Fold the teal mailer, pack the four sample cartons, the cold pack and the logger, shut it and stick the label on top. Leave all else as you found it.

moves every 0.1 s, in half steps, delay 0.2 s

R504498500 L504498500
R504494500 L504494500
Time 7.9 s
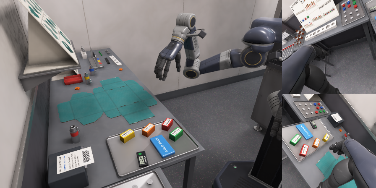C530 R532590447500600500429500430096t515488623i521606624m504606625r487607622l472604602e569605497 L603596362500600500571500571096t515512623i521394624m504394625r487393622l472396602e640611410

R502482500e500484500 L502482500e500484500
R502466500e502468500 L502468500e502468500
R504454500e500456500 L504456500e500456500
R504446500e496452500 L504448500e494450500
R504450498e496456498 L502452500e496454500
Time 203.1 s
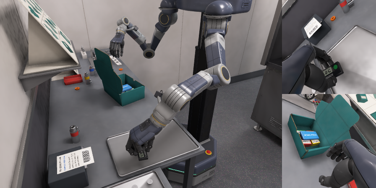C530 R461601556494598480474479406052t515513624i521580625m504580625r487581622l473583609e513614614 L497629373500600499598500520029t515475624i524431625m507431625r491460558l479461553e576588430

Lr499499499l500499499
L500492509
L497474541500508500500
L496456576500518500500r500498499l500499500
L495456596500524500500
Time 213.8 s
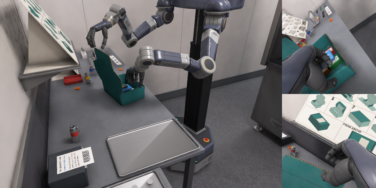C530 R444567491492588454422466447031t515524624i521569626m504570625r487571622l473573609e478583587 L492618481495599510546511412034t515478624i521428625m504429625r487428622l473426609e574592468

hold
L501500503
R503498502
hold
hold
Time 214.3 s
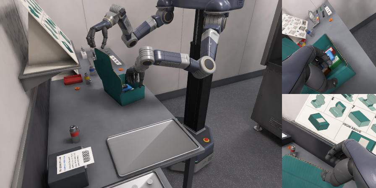C530 R444567491492588454422466447031t515524624i521569626m504570625r487571622l473573609e478583587 L492618481495599510546511412035t515478624i521428625m504428626r487428622l473426609e574592468

R502498501
R503508502t500502500i500498499m500499500r500499500l500499500 L502508501t500498500i500501500m500501500r500502500l500502500
R504526505t501506499i500495499m500498500e503516514 L501526503t500492498i500504499m500503499
R504540508t500501500i500498500m500499500r500497500l500497500 L501538503t500499500i500501500m500501500r500504500l500504500
R504544508t501507498i500496499m500498499l500498500 L502542504t501490498i500505499m500503499
R504532505t500502501i500496500m500495500r500494500l500495500 L502532504t500501501i500501501m500503500r500503500l500503500
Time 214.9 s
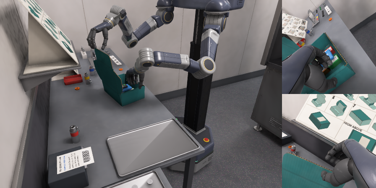C530 R444571491492588454422466447026t515527624i521566625m504569625r487570622l473572609e479587589 L492622481495599510546511412029t515474624i521431625m504430625r487430622l472428609e575594469

R503514502r500495500l500495500 L502516501t500498501i500508501m500505500r500505500l500505500
R502500501499500502500t499506502i500495501m500490501r500494500l500494500 Lt499500501i500503500r500505500l500505500
R500496500t500507498i500497499m500498499r500495500l500494500 L502502501t500497501i500506500m500504501r500505500l500505500
R502496501499500502500t500502500i500498500m500497500l500497500 Lt500496500i500506500m500505500r500505500l500505500
R505496503498500503500t500505500i500496500m500495500r500494500l500494500 Lt500496500i500504500m500505500r500505500l500505500
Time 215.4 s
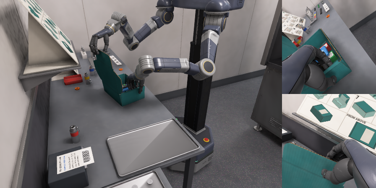C530 R444576492492588453423465447014t515532625i521561625m504561626r487562622l472565609e480590590 L492628481495599510546511412021t515471624i521437625m504435625r487436622l472434609e575596471

R510500510493500510500t500501501i500498501m500496501r500494500l500494500 Lt500495500i500506500m500506500r500505500l500505500
R519502515486500520500t500504500i500496500m500495500r500494500l500494500 Lt500495500i500506500m500505500r500505500l500506500
R525502520482500526500t500505500i500495500m500494500r500494499l500494500 Lt500495500m500505500r500505500l500506500
R530502520481500528500i500495500 Lt500499500i500500499m500506500r500505500l500506500
R528506519481500528500t500505498i500497499m500499499 Lm500505500r500505500
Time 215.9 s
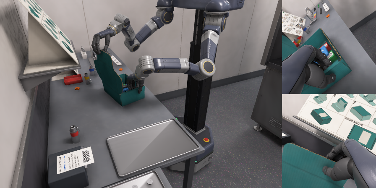C530 R447576494482583447427453451005t515537625i521557626m504556626r487554622l472556610e485598596 L492628481495599510546511412008t515466625i521443626m504443626r487444622l472442609e575596471

R526510518481500528500t502519492i499490495m500497497r500499500l501498499 Lt500491498i499508498m500502499r500506500l501504500
R525514517481500528500t503531484i499484492m501494495l501497499 Lt502477492i499515496m500504497r500503499
R523516516480500530500t504533482i499482492m501492496 Lt504465484i499520492m500508495r501506497
R521518515480500530500t503532483r501495498 Lt505463482i499521491m501509495r501507497l501502499
R523522516479500527500t503530484i499482492m500492496r501494497l502496499 Lt504463481i496522490m501509495r501506497l500503499
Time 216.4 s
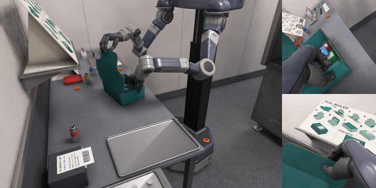C530 R453577498462564433444427462000t516541624i520555625m504553624r487552622l472554610e501614605 L492628481495599510546511412005t515465625i521445626m504446626r487448623l472448610e575596471

R522530518480502525500
R519538515481502524500 Lt503464482r502507497l501502499
R514550512487502515500t501515494i501490497m500496498r501497499l501498499 Lr502506497l502502499
R507560507497500501500t500499500i502500500m501500500r500499500l499500500
R501562503504500491500t500497501i501502500m501501500r500500499l500502500
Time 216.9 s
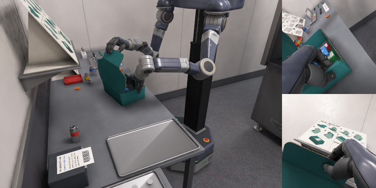C530 R459581502449539423466409476000t516543623i518555625m504554625r487552622l472554610e525624609 L492628481495599509545511412003t516464625i523445626m505446625r487448622l472449609e575596470

R499554502506502487500t500497500i501505500m501502499r500500499
R496552499510502482500t501502499i500502500m500499499r501496498
R489558495515502474500t501502499i500502500m500497498r501494498l500502500
R487556494515500474500t501494499i500510500m500504498r502503496l500510499
R491544496t502486499i501519501m499512498r502506496l500520499e479496505
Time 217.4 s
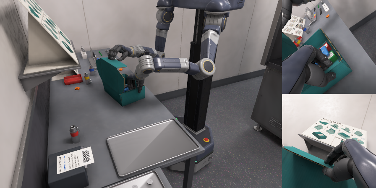C530 R461593503451545425461412472014t514533625i520558625m505564627r485567625l472556610e528625611 L492628481495599509545511412003t517464625i523445626m505446625r488448622l473449609e575596470

Rt500476500i501524501m499522499r502523497l500525500 Lt502464482i496523489m500508496
Rt500482500i501516500m499519499r501519498l500516500
Rt499490500m499513499r501513498l501508500
Rm500508499r500502500l500505499
Rr500498501
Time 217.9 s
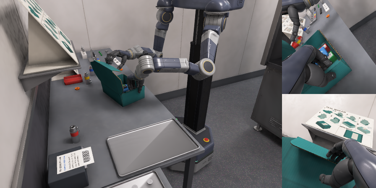C530 R459599502456553428453418468055t515512624i521582625m504583624r488585621l472581610e526625612 L492628481495599510546511412003t517464625i522444626m504446625r488449622l473450609e575596470

Rm500500501
Rm500496501r499496501
Rm500494501r499496501
Rr499496501
Rr499496501 Lt501464482i497525488r500504498
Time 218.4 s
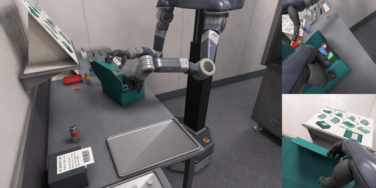C530 R459599502456554428453418468059t515510624i521583625m504586625r488586621l472586609e525625612 L492628481495599510546511412003t517464625i522444626m504446625r488449622l473450609e575596470

Rr499496500
hold
hold
hold
R492492529503496495500i500501500m500501500 Lt500476490i499517493m501505498r501503499l501500500
